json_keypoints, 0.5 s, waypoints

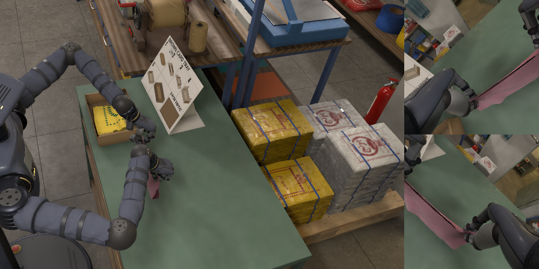R 567 -82 976, -9 2 -100, 98 17 -8, 0, tips 15 34 125, 25 47 125, 5 48 124, -10 43 56, -22 42 51. L 562 115 978, -9 -3 -100, -99 11 9, 0, tips 13 -33 125, 18 -47 124, 8 -47 124, -10 -43 56, -22 -42 51. Base. Camera 245 -1033 2270, 31 62 -72, 93 -34 11
{"right": {"points": [577.8, -84.0, 1095.5, 557.3, -83.2, 976.9, 576.9, -79.8, 975.2], "thumb": [15.3, 33.8, 124.9], "index": [25.3, 46.8, 124.5], "middle": [5.5, 48.4, 124.2], "ring": [-9.9, 43.1, 55.7], "little": [-21.8, 41.7, 50.9]}, "left": {"points": [572.6, 119.1, 1097.3, 551.8, 116.5, 978.8, 571.6, 114.4, 977.0], "thumb": [13.4, -32.5, 124.5], "index": [18.3, -46.7, 124.2], "middle": [7.6, -47.1, 123.8], "ring": [-10.1, -42.9, 55.8], "little": [-21.9, -41.8, 50.8]}, "base": [0.0, 0.0, 0.000]}

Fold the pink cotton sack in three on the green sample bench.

{"right": {"points": [574.5, -84.6, 1110.3, 551.3, -84.4, 992.2, 570.9, -81.0, 990.0], "thumb": [17.7, 59.6, 115.0], "index": [20.1, 36.6, 120.5], "middle": [5.3, 40.2, 119.6], "ring": [-10.1, 42.7, 55.8], "little": [-21.4, 41.6, 51.2]}, "left": {"points": [568.8, 119.2, 1111.7, 545.8, 117.0, 993.6, 565.6, 114.8, 991.4], "thumb": [17.2, -57.9, 115.3], "index": [19.3, -35.9, 119.6], "middle": [5.2, -40.5, 119.6], "ring": [-10.2, -43.1, 55.6], "little": [-21.3, -41.2, 51.3]}}
